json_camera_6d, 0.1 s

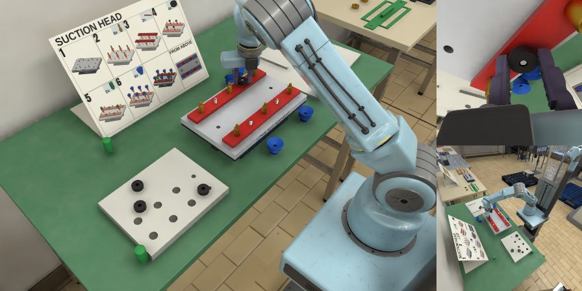R 85 -197 1086, -1 68 74, -99 10 -10, 29. Base. Camera 769, 0 -68 -73
{"arm": {"position": [0.085, -0.197, 1.086], "rotation": [0.147, 0.729, -0.669, -0.989, 0.104, -0.104], "gripper": 0.029}, "base": [0.000, 0.000, 0.000]}

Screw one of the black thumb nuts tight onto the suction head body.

{"arm": {"position": [0.085, -0.193, 1.085], "rotation": [-0.050, 0.730, -0.682, -0.999, -0.041, 0.029], "gripper": 0.000}, "base": [0.000, 0.000, 0.000]}
